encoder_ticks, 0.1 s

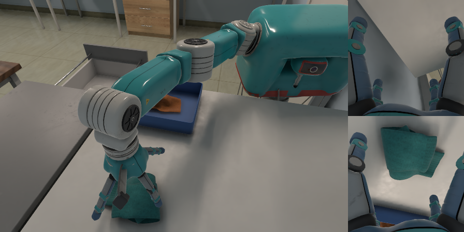R joints 93 62 -67 16 -94 101 -76, 557 -611 905, 0 1 -100, -64 -77 -1, 126, tips 0 -73 123, 95 0 109, 0 73 123, -96 0 108. L joints 120 34 -74 61 -69 106 -34, 521 72 1038, 0 0 -100, 0 -100 0, 126, tips 0 73 123, 73 0 123, 0 -73 123, -73 0 123. Torso joints 281. Camera 776 -525 1322, -71 2 -70, 3 100 0
3103,2754,1284,2228,974,3196,1180,126,0,-73,123,95,0,109,0,73,123,-96,0,108,3410,2431,1205,2740,1265,3252,1666,126,0,73,123,73,0,123,0,-73,123,-73,0,123,281

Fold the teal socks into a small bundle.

3091,2790,1254,2308,1020,3188,1406,126,0,-73,123,96,0,109,0,74,123,-96,0,109,3409,2432,1203,2741,1267,3250,1666,126,0,73,123,73,0,123,0,-73,123,-73,0,123,281
